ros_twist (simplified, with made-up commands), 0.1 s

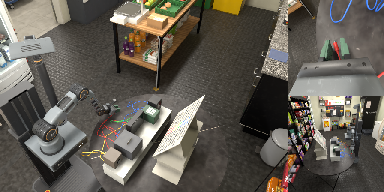R 89 591 32, 21 82 -53, 97 -24 0, 26. Base. Camera 1055 -321 1535, -42 56 -72, 79 61 1

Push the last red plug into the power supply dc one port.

twist: {linear: {x: 0.002, y: 0.001, z: -0.022}, angular: {x: 0.00, y: 0.00, z: 0.00}}
gripper: {position: 0.023}
cmd_vel: {linear: {x: 0.000, y: 0.000}, angular: {z: 0.00}}
